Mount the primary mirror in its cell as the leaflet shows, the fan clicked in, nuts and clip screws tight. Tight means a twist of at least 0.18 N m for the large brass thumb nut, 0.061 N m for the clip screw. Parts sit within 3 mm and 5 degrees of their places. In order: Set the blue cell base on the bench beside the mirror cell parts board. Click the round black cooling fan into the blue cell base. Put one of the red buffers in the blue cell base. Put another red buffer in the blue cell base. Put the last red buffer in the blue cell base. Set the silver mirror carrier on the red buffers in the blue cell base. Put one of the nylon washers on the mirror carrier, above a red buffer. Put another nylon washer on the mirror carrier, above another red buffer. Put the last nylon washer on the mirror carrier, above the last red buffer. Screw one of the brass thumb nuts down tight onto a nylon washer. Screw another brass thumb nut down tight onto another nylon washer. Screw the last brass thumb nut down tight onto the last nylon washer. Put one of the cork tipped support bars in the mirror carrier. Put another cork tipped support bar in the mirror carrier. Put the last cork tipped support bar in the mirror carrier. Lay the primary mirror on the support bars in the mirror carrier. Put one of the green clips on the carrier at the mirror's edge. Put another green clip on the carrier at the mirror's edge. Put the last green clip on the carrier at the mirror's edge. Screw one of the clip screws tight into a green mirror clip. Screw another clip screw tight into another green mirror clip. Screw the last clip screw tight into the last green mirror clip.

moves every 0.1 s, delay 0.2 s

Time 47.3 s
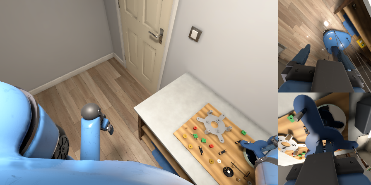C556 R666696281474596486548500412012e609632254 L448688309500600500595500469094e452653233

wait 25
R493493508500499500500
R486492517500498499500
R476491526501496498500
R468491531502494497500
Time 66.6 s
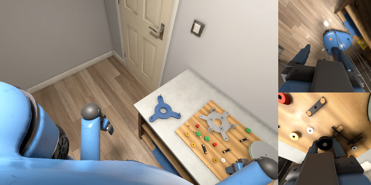C556 R623710260500600500600500492049e551657226 L448688309500600500595500469094e452653233

R500500500500500500490
R500500500500500500490
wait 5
R498491502
R494481506
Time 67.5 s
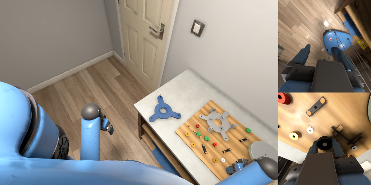C556 R623710260500600500600500492048e551657226 L448688309500600500595500469094e452653233

R484476516
R474476527
R468479535
R465482538
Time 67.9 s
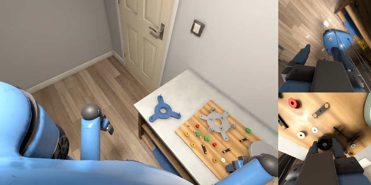C556 R618701265501600500600499492048e550657225 L448688309500600500595500469094e452653233

R464486539
R464490540
R463492541
R463494541502500501500
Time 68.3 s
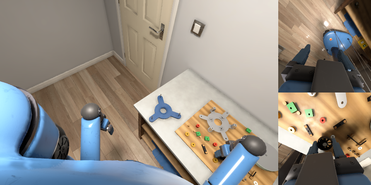C556 R605695279501600499600499492048e551657224 L448688309500600500595500469094e452653233

R463496541
R462497541
R462498541500501501500
R462500541
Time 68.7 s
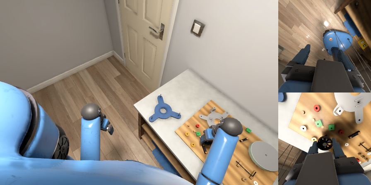C556 R587692300501600501600499492048e555657231 L448688309500600500595500469094e452653233

R462501541
R462502541
R463504541
R463506540
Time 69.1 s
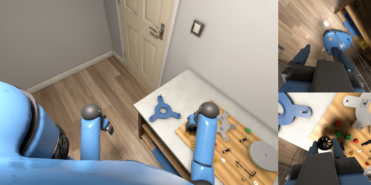C556 R570692317501600500600499491048e556656244 L448688309500600500595500469094e452653233

R463508540
R463510540
R464513539500501500500
R467515536
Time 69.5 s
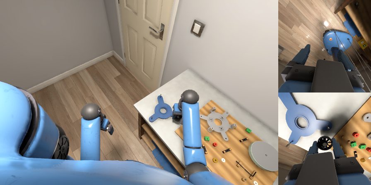C556 R554695335501600500600499491048e553652258 L448688309500600500595500469094e452653233

R475516528
R484514519501500501500
R492508509
hold
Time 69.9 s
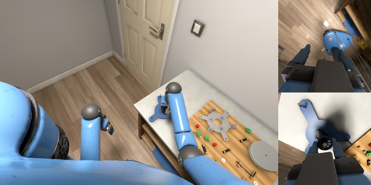C556 R542701347501600499599499490048e549647268 L448688309500600500595500469094e452653233

R500500500
hold
hold
hold
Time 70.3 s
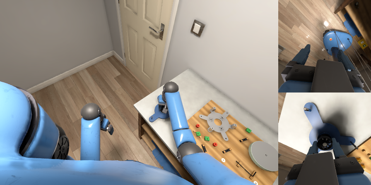C556 R540703350500600500599500490048e548646270 L448688309500600500595500469094e452653233

hold
hold
R500503500
R500506500
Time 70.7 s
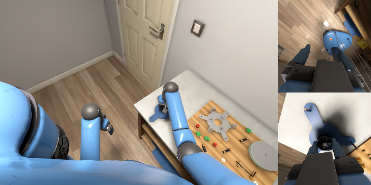C556 R540703350500600500599500490048e549646270 L448688309500600500595500469094e452653233

R500508500
R500509500
R500508500
R500505500
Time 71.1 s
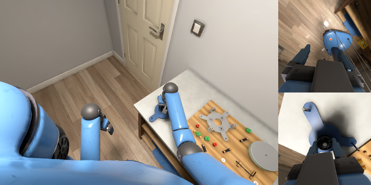C556 R540706350500600500599500490048e548646271 L448688309500600500595500469094e452653233

R500503500
hold
hold
R500502500
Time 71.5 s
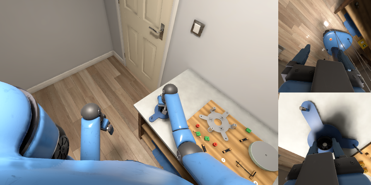C556 R540708350500600500599500490048e548646271 L448688309500600500595500469094e452653233

R500503500
hold
hold
hold
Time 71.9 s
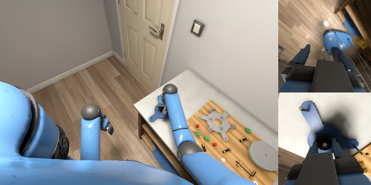C556 R540709350500600500599500490048e549646271 L448688310500600500595500469094e452653234

R500502500
R500501500
R500500500
hold
R500499500
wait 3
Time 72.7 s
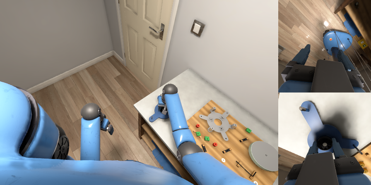C556 R540708350500600500599500490048e549646271 L448688309500600500595500469094e452653233

R500497500
R500494500
R500493500
R500493500
R500495500
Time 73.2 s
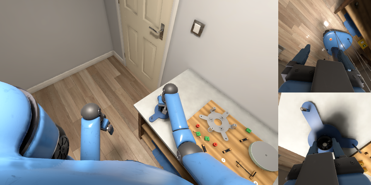C556 R540707350500600500599500490048e549646271 L448688309500600500595500469094e452653233

hold
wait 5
R500501499
R500503499
R500507499
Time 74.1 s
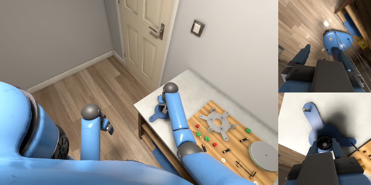C556 R540705350500600500599500490048e549646271 L448688309500600500595500469094e452653233

R500509500
R500508500
R500505499
R500504499
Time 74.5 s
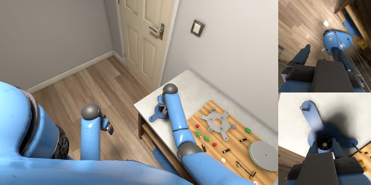C556 R540708350500600500599500490048e549646271 L448688309500600500595500469094e452653233

hold
hold
R500502499
R500501499
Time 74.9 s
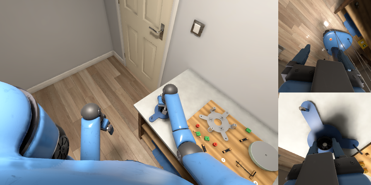C556 R540709350500600500599500490048e549646271 L448688310500600500595500469094e452653233

R500500499
R500499499
hold
R500499500
hold
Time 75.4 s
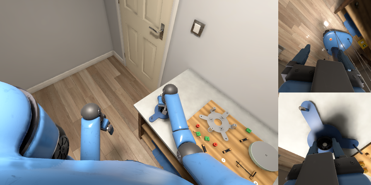C556 R540708350500600500599500490048e549646270 L448688309500600500595500469094e452653233

hold
hold
R500497500
R500494500
R500492500
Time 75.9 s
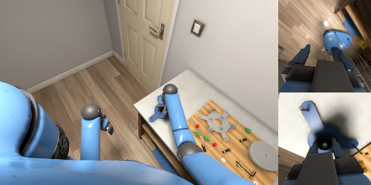C556 R540708350500600500599500490048e549646270 L448688309500600500595500469094e452653233

R500492500
hold
hold
hold
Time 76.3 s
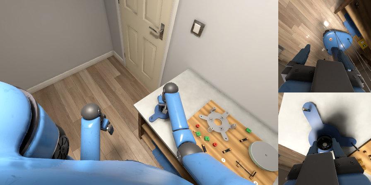C556 R540705350500600500599500490048e549646270 L448688309500600500595500469094e452653233

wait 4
R500501499
R500503499
R499503499
R499503500
R500504500
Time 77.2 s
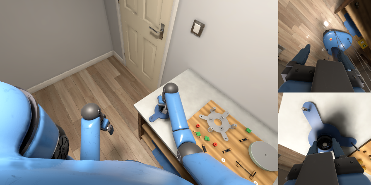C556 R540706350500600500599500490048e549646270 L448688309500600500595500469094e452653233

R500504500500500500514
R500503500500500500510
hold
hold
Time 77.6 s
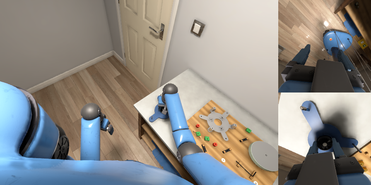C556 R540708350500600500599500490048e549646270 L448688309500600500595500469094e452653233

hold
hold
hold
hold
